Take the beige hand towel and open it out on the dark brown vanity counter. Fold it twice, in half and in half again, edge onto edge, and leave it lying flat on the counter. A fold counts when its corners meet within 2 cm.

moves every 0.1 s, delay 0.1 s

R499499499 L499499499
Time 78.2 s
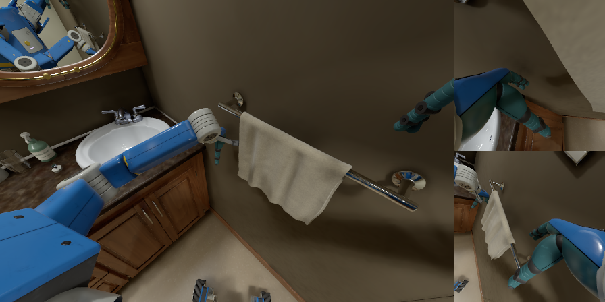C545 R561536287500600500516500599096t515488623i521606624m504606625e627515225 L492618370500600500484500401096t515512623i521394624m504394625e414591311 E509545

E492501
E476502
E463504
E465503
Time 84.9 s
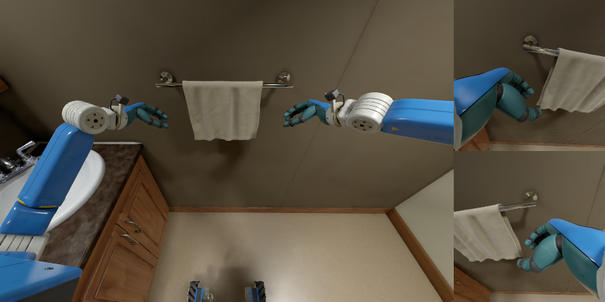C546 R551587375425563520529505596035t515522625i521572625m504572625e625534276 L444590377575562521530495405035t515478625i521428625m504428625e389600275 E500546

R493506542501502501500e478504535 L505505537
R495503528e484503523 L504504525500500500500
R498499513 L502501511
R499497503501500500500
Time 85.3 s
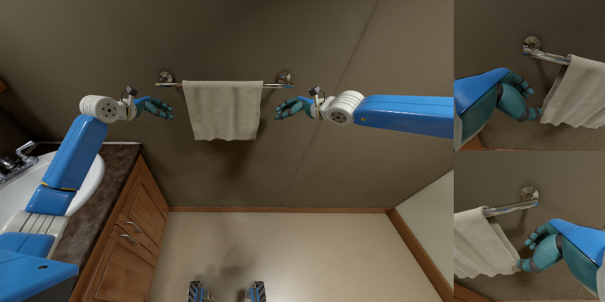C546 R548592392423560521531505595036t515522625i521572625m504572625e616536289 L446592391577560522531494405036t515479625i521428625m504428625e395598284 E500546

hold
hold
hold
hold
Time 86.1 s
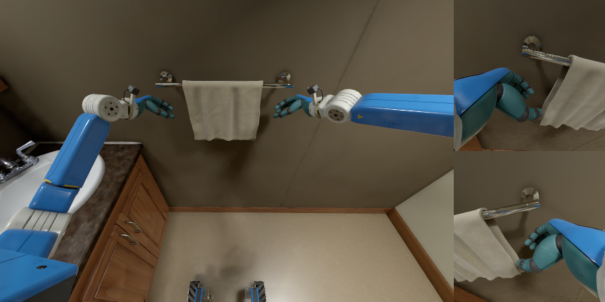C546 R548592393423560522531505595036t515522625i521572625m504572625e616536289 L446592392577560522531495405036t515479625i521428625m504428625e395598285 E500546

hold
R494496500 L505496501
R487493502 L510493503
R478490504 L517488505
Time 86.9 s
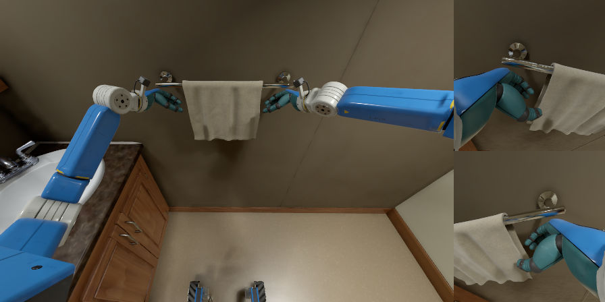C546 R535587395423560521530505595036t515522625i521572625m504572625e612538295 L457586395577560522531495405036t515479625i521428625m504428625e401596291 E500546

R475498499 L525498500
R476502499 L523502498
R479506499 L521506499
R486514498 L514514499
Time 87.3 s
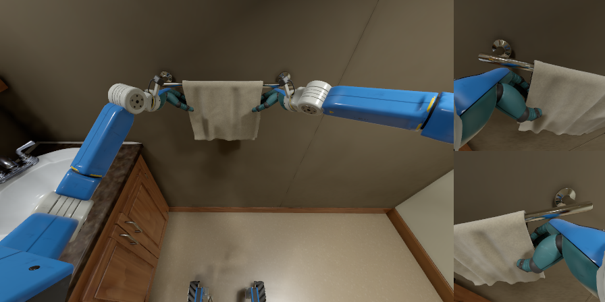C546 R527588396423560522531505595036t515522625i521572625m504572625e609541298 L465587396577560522531495405036t515479625i521428625m504428625e404597293 E500546

R492522498 L508523499
R498532498e496521504 L504532497e502512490
R501537498 L502538496
R503540497 L501542496
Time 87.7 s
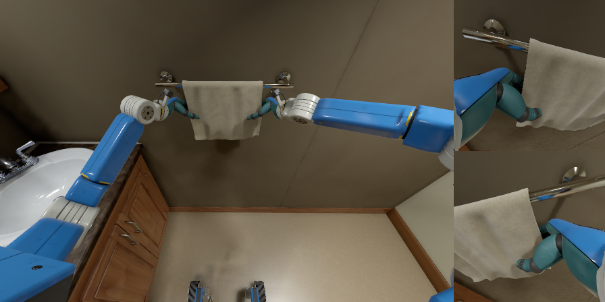C546 R524600396423560522531505595036t515522625i521572625m504572625e607550301 L468599395577560522531495405036t515479625i521428625m504428625e406602290 E500546

R503541496 L501544496
R504541497 L502544495
R504539497 L502542495
R503533497 L501536496
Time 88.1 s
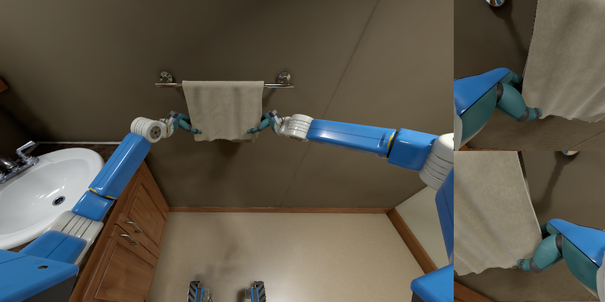C546 R525615395423560521530505595036t515522625i521572625m504572625e607560300 L469615394577559522531495405036t515479625i521428625m504428625e408607286 E500546

R501524497 L501525497
R501512499 L500513498
L500504498
hold
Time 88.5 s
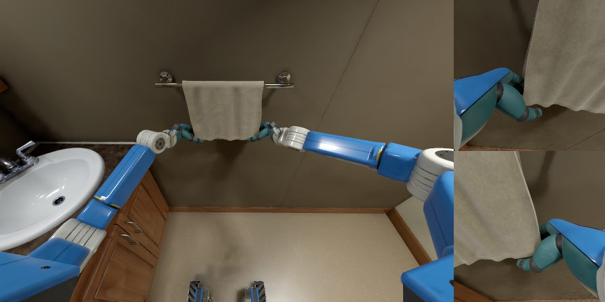C546 R526624394423560522530505595036t515522625i521572625m504572625e606568299 L469624393577559523531495405036t515479625i521428625m504428625e409611282 E500546

hold
hold
hold
R500498498 L500497499
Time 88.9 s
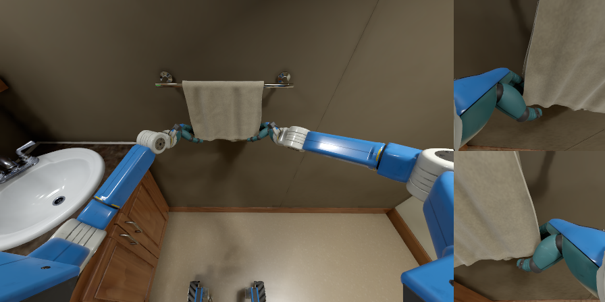C546 R526624394423560522531505595036t515522625i521572625m504572625e606568299 L469624393577560523531495405036t515479625i521428625m504428625e409611282 E500546

hold
hold
R500498499
hold
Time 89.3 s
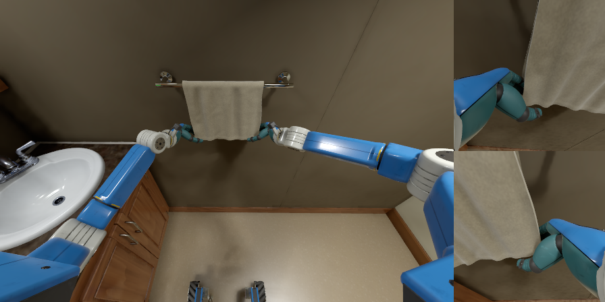C546 R526623394423560522531505595036t515522625i521572625m504572625e606568299 L469624393577559523531495405036t515479625i521428625m504428625e409611282 E500546

hold
hold
hold
hold
hold
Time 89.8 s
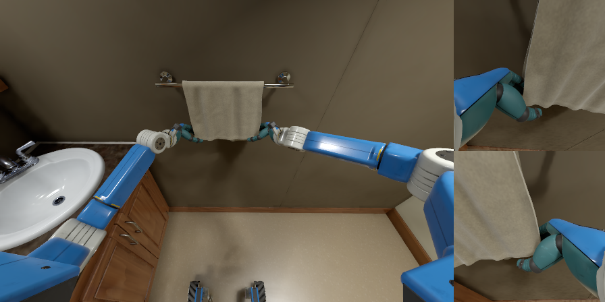C546 R526623394423560522531505595036t515522625i521572625m504572625e606568299 L469624393577559523531495405036t515479625i521428625m504428625e409611282 E500546

hold
hold
hold
hold
hold
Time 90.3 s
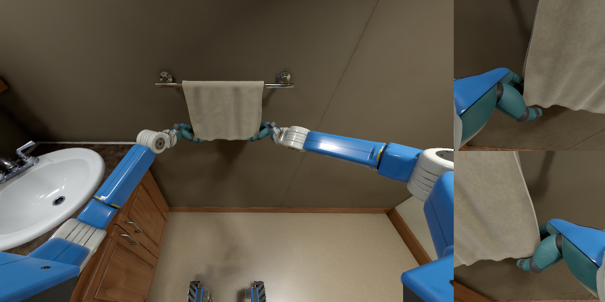C546 R526623394423560522531505595036t515522625i521572625m504572625e606568299 L469624393577559523531495405036t515479625i521428625m504428625e409611282 E500546

hold
R503499499t500503500i500498500m500498500 Lt500497500i500502500m500502500
R506499499t500506500i500495500m500495500 Lt500494500i500505500m500505500
R506498499
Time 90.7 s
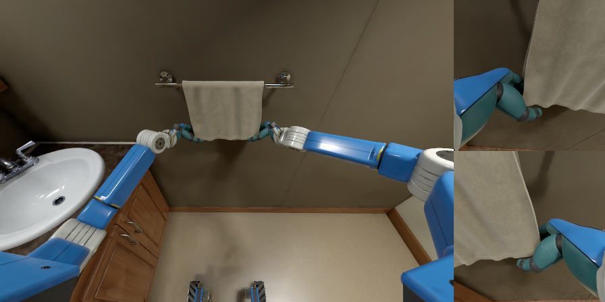C546 R528623394423560522531505595032t515524625i521571625m504571625e606568299 L469624393577559523531495405032t515476625i521429625m504429625e409611282 E500546

Rt500505500i500495500m500495500 Lt500494500i500505500m500505500
Rt500505500i500495500m500495500 Lt500495500i500505500m500505500
Rt500504500i500495500m500495500 Lt500495500i500505500m500505500
Rt500504500i500495500m500495500 Lt500496500i500505500m500505500
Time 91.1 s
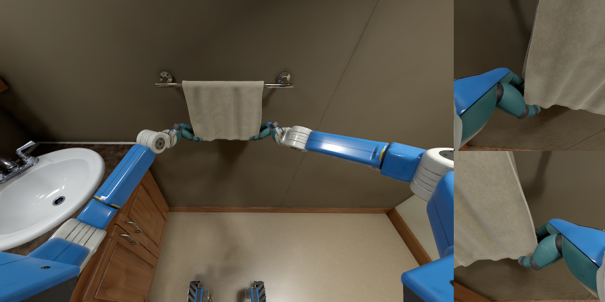C546 R528623394423560522531505595021t515529625i521565625m504565625e606568298 L469624393577559523531495405020t515471625i521435625m504435625e409611282 E500546

Rt500505500i500495500m500495500 Lt500495500i500505500m500505500
Rt500505500i500495500m500495500 Lt500495500i500505500m500505500
Rt500505500i500495500m500495500 Lt500495500i500505500m500505500
Rt500505500i500495500m500495500 Lt500495500i500505500m500505500
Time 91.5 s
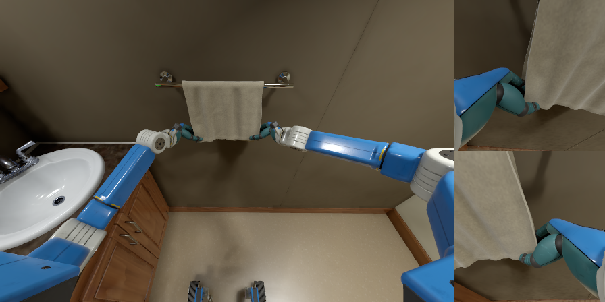C546 R528623394423560522531505595008t516535625i521558625m504558625e606568298 L469624393577559523531495405008t516464625i521441625m504442625e409611282 E500546

Rt499505500i500495500m500495500 Lt500495500i500505500m500505500
Rt499505500i500495500m500495500 Lt499495500i500505500m500505500
Rt500505500i500494500m500495500 Lt499495500i500506500m500505500
Rt500507499i500494499m500494499 Lt500493499i500506499m500505499
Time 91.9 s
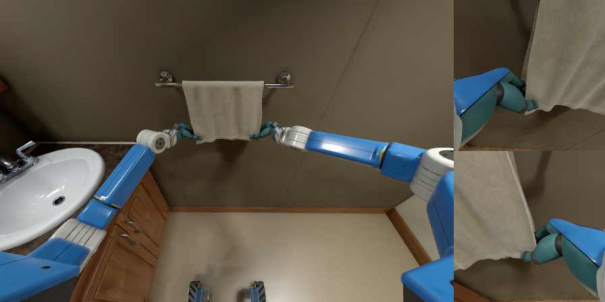C546 R528623394423560522531505595000t515538625i521554626m504554626e607568298 L469624393577559523531495405000t515461625i521446626m504447626e409611282 E500546

Rt500508499i500492498m500494499 Lt500492499i500508498m500506499
Rt500507498i499494498m500497499 Lt500493498i499506498m500502499
Rt502520493i498486495m501493497 Lt501481493i498514495m500506497
Rt503532485i497478490m501489493 Lt503468485i497522490m501510494
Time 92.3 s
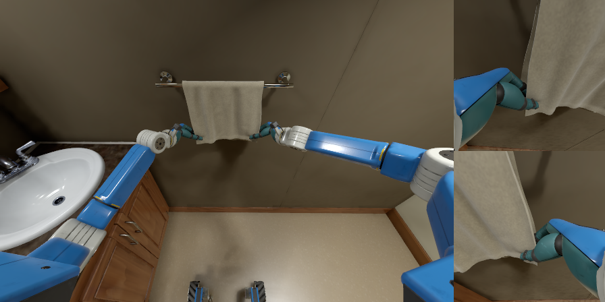C546 R528623394423560522531505595000t515538626i522553626m504552627e607568298 L469624393577559523531495405000t515461626i521447626m504448626e409611282 E500546

Rt505538481i497475487m501487492 Lt504463482i497525488m501513493
Ri497475488
Rm501487493
Rt504536482
Lt504464482
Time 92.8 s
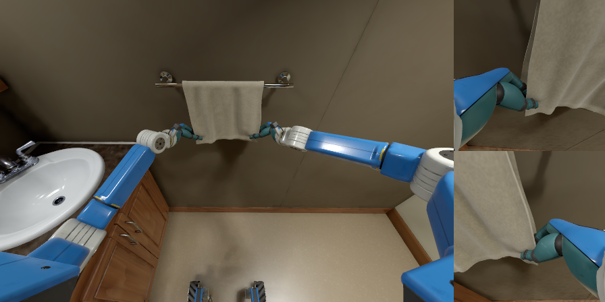C546 R528623394423560522531505595000t515539626i522551626m503551626e607568298 L469624393577559523531495405000t516460626i522449626m505450626e409611282 E500546

Rt504537482
hold
R500496495499501500500 L499496495499499500500
R499492489497502500500 L498492489497498500500
R498485478494504500500 L497484479494496500500
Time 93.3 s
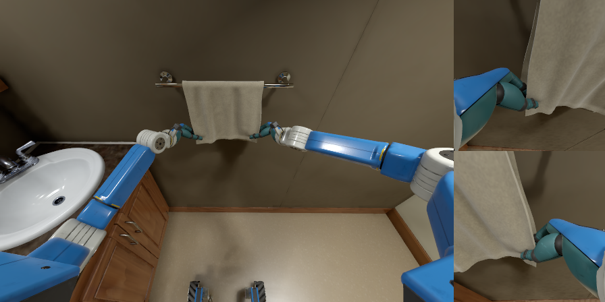C546 R528623393423560522531506595000t515540626i522551626m502549625e608567298 L469623392577560523532494405000t516460626i522449626m505450626e409611281 E500546

R497476465491506501500e515481490 L495475467491494500500
R496469456489507501500e517475488 L494467459489493499500
R496463453488508501500t504537482e516470488 L494463455488492499500
R496459457488508501500e514466489 L495459459488492499500
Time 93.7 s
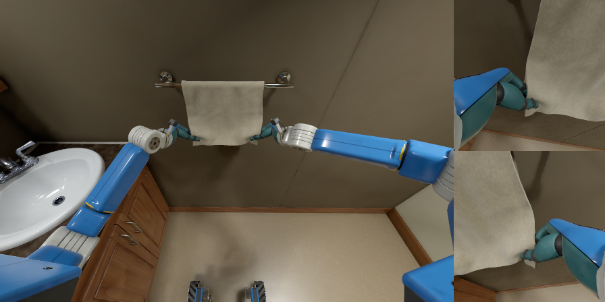C546 R527614380424562521539517590000t515540626i522551626m502549625e614558293 L467614380576562521540483410000t515460626i522449626m505450626e405612277 E500546

R497454464489507501500 L496453465488493499500e490486511
R498450472490506501500 L498448473490494498500e493481520
R499445478491506501500 L499444478491494498500e497476527
R500441480491506502500 L501442481491494498500
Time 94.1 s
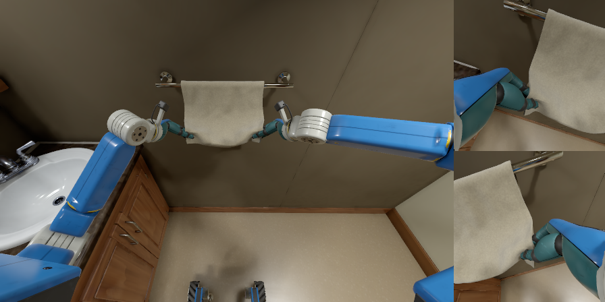C546 R526596367425563520548530583000t515540626i522551626m502549625e618544289 L466596367575563520548470418000t515460626i522449626m505450626e402606282 E500546

R500440481492506502500 L501440481492495499500
R500440481492505502500 L501440481492495499500e492456534
R499441481492505501500 L500440481492495499500e480442530
R499440483493505501500 L499440483493495499500e475432525
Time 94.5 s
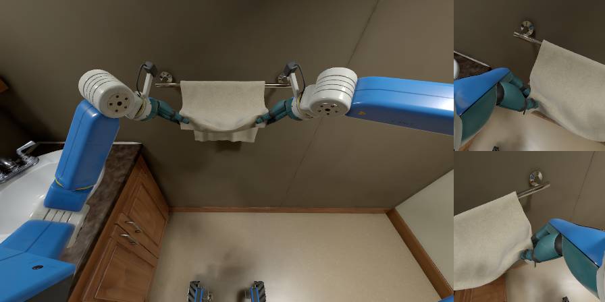C546 R526576361425563519553539576000t515540626i522551626m502549625e618535286 L466576361574564519553461425000t515460626i522449626m505450626e401596292 E500546

R499440484494505501500 L499440484494496499500e478430519
R499440486496504500500 L500440486496496499500e480429512
R500439488498503499500 L500439487498497500500e485428507
R500440489500502499500 L500439489500498500500e487428500
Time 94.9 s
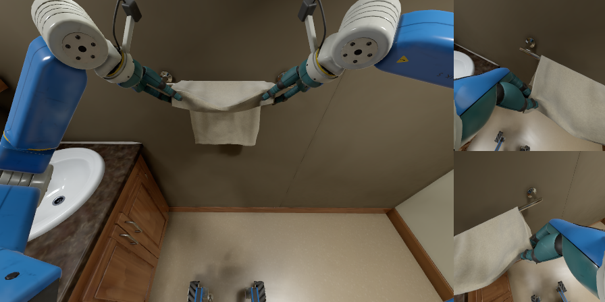C546 R526553355426564519557546568000t515540625i522551626m502549625e617525284 L466553355574565519558455432000t515460625i522449626m505450626e393569300 E500546

R500439490501502499500e495487501 L500439490501498501500e490431495
R499441490501502499500e489480502 L500440490502498501500e494434491
R499443491501502499500 L500442490e498439489
R499451492 L500450492501499500500e500449488
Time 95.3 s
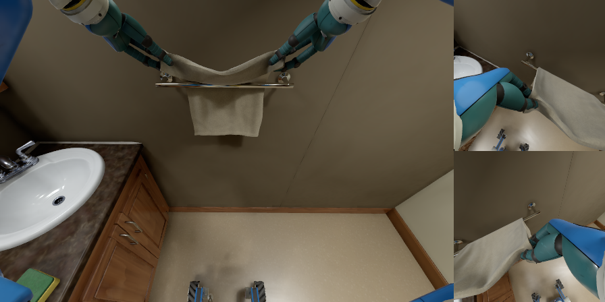C546 R526530352427565522560545567000t515540625i522551626m502549625e613517284 L466530352572566522560456433000t515460625i522449626m505450626e388541299 E500546

R500465493501501499500 L500464493501499500500e502465491
R500478496 L500478496e503481496
R500489498 L500490498
hold
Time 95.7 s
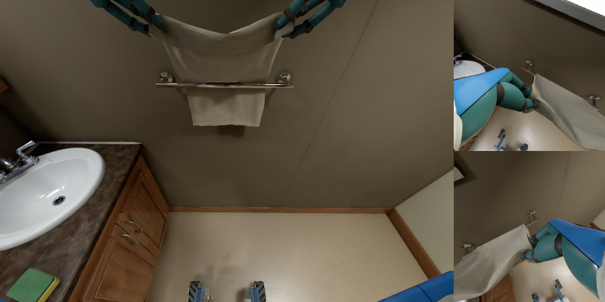C546 R526515350428566524561543566000t515540625i522551626m502549625e610511285 L466515350572566524561457434000t515460625i522449626m505450626e389526296 E500546

hold
R500499499 L500499499
hold
hold
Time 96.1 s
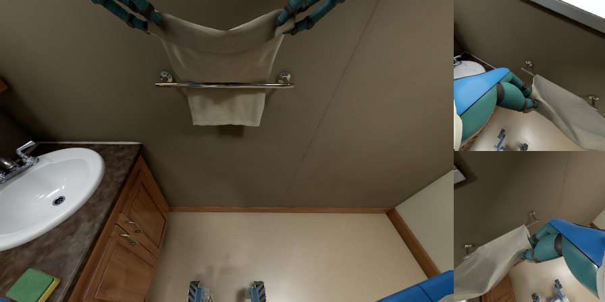C546 R526515350428566524561543566000t515540625i522551626m502549625e610511285 L466515350572566524561457434000t515460625i522449626m505450626e389526295 E500546

hold
hold
hold
hold
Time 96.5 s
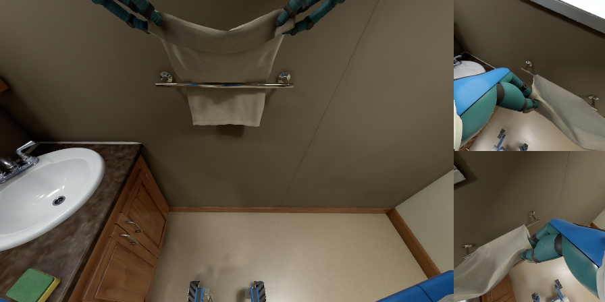C546 R526515350428566524561543566000t515540625i522551626m502549625e610511285 L466515350572566524561457434000t515460625i522449626m505450626e389526295 E500546

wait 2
B497502503
B490505509
B481508516
B473511524
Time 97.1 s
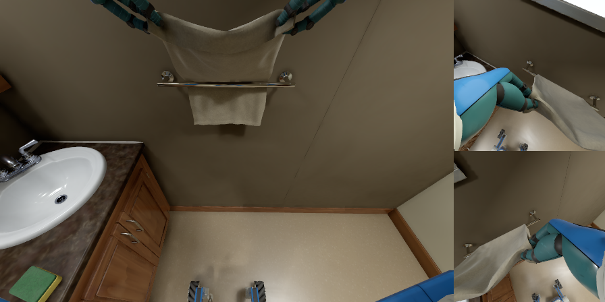C546 R526515350428566523561543566000t515540625i522551626m502549625e608510284 L466515350571566524561457434000t515460625i522449626m505450626e388526294 E500546

B465514532
B457517538
B450519544
B445521549
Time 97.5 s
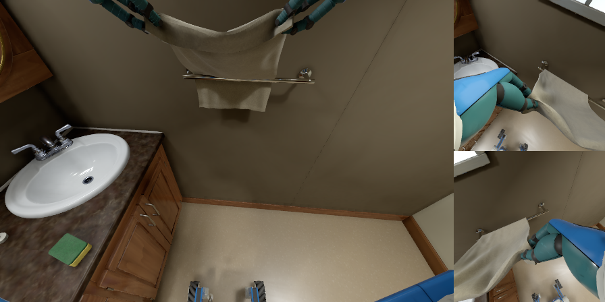C546 R526515350428566523561543566000t515540625i522551626m502549625e608510284 L465515349571566524561457434000t515460625i522449626m505450626e387526294 E500546

B441523553
B437524556
B434525558
B434525559
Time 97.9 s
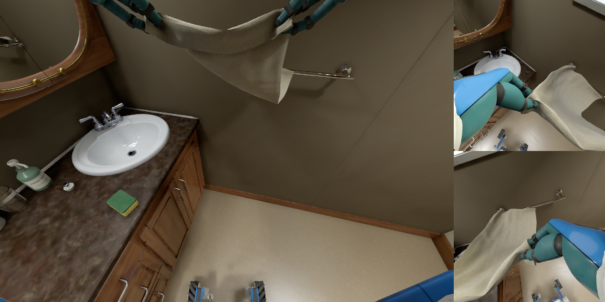C546 R526515350428566523561543566000t515540625i522551626m502549625e610510284 L466515350572566524561457434000t515460625i522449626m505450626e389526294 E500546

B433525559
B435524557
B436524556
B441523553
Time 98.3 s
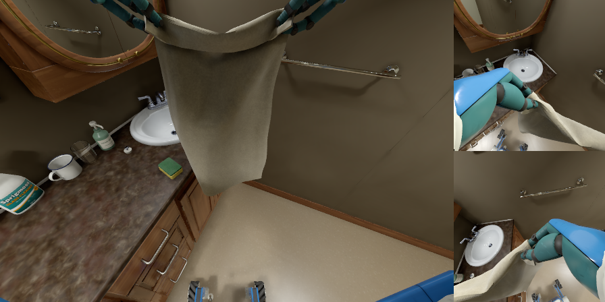C546 R526515350429566524562543566000t515540625i522551626m502549625e611511285 L466515350572565524561457434000t515460625i522449626m505450626e390526295 E500546

B446521548
B452519543
B459516537
R505500502500500501500 B466513531
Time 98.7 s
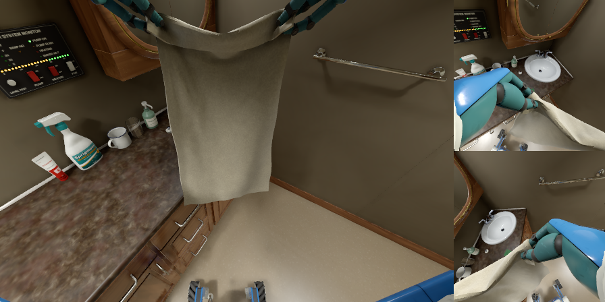C546 R527515350429566524562543566000t515540625i522551626m502549625e611511286 L466515350572565524561457434000t515460625i522449626m505450626e390526296 E500546

B474510524
R504500501 B482508516
B491504508
hold
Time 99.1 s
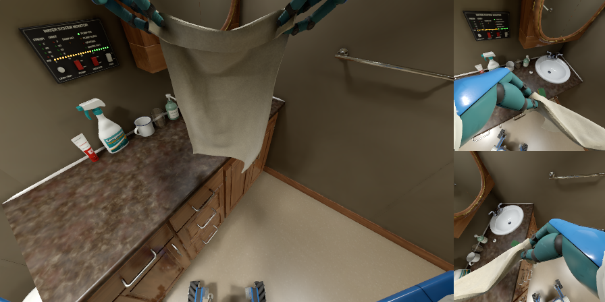C546 R527515350428566524561543566000t515541625i522551626m502549625e611511286 L466515350572565524561457434000t515460625i522449626m505449626e390526297 E500546

hold
hold
hold
hold
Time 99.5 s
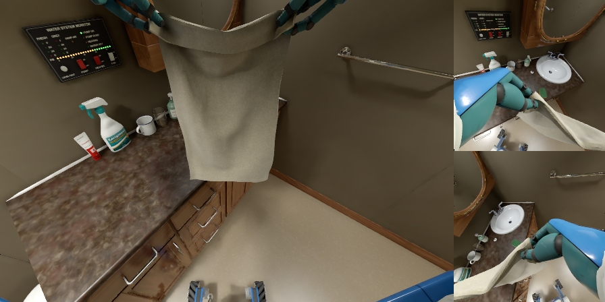C546 R526515350428565524561543566000t515541625i522551626m502549625e610511284 L466515350572566524561457434000t515460625i522449626m505449626e389526295 E500546

hold
hold
hold
hold
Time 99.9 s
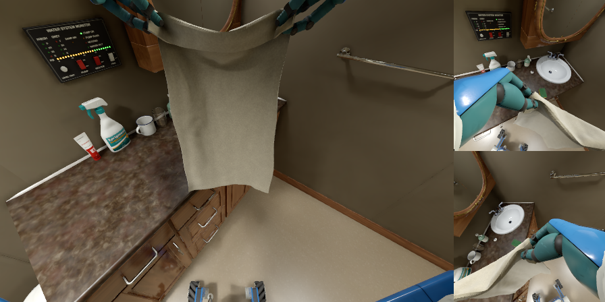C546 R526515350428565524561543566000t515541625i522551626m502549625e610511285 L466515350572566524561457434000t515460625i522449626m505449626e389526295 E500546

R501499499
hold
hold
hold
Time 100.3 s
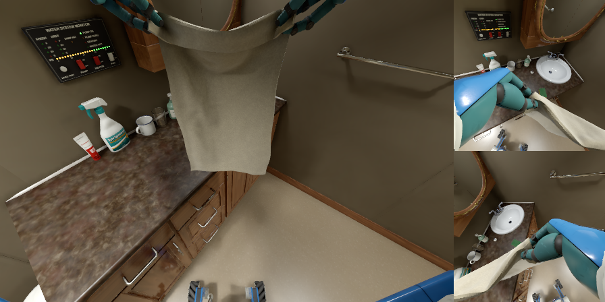C546 R526515350428565524561543566000t515541625i522551626m502549625e610511285 L466515350572566524561457434000t515460625i522449626m505449626e389526295 E500546

hold
hold
hold
hold
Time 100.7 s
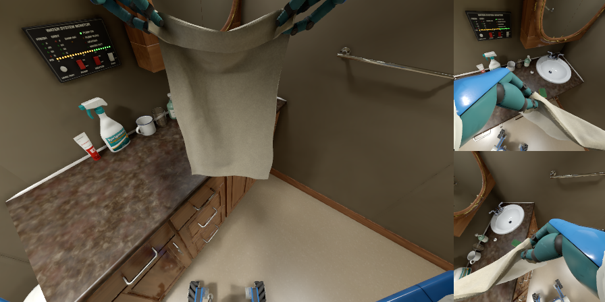C546 R526515350428565524561543566000t515541625i522551626m502549625e610511285 L466515350572566524561457434000t515460625i522449626m505449626e389526295 E500546

hold
hold
hold
hold
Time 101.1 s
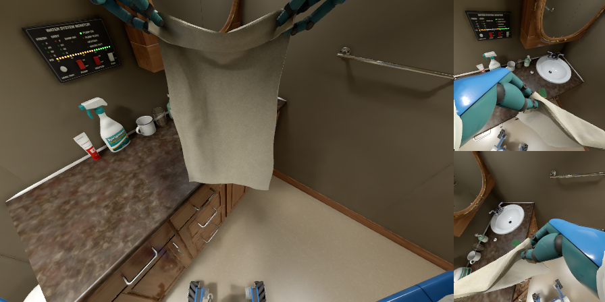C546 R526515350428565524561543566000t515541625i522551626m502549625e610511285 L466515350572566524561457434000t515460625i522449626m505449626e389526295 E500546

hold
hold
hold
hold
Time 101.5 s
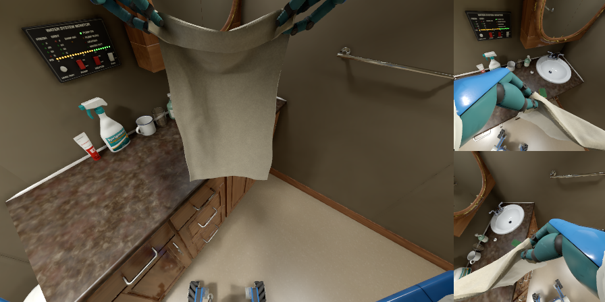C546 R526515350428565524561543566000t515541625i522551626m502549625e610511285 L466515350572566524561457434000t515460625i522449626m505449626e389526295 E500546

hold
hold
hold
hold
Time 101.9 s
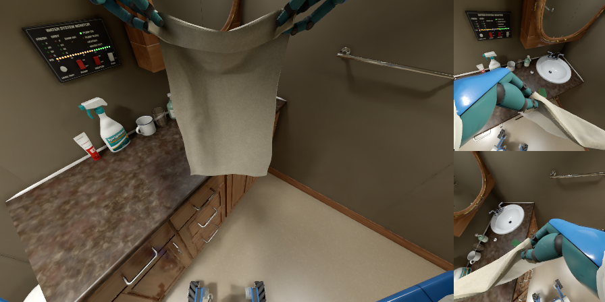C546 R526515350428565524561543566000t515541625i522551626m502549625e610511285 L466515350572566524561457434000t515460625i522449626m505449626e389526295 E500546

hold
hold
hold
hold
